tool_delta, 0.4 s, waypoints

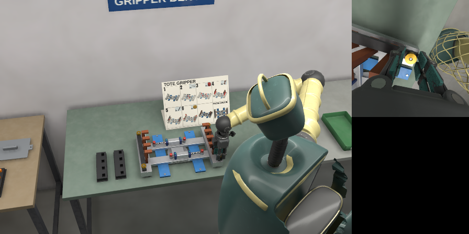R 263 1473 1282, 0 100 0, 23 0 -97, 33. Base. Camera 1568, 1 68 73, 100 -2 0

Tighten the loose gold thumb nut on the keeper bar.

R501500500500500406500 B500500500
